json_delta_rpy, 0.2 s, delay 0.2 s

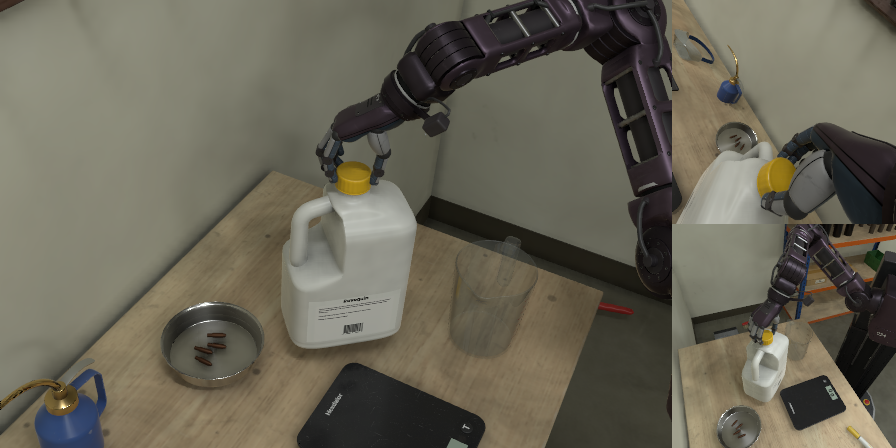R 425 -396 313, 0 0 -100, 92 -40 0, 39, tips 13 14 105, 18 64 105, 3 66 106, -11 60 102, -23 61 92. Camera 730 388 934, -26 -72 -64, -95 30 6

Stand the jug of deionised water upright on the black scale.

{"arm": {"position": {"x": -1.2, "y": 28.3, "z": -0.3}, "rotation": {"roll": -0.1, "pitch": 0.0, "yaw": 7.7}, "grip": 0.29}}
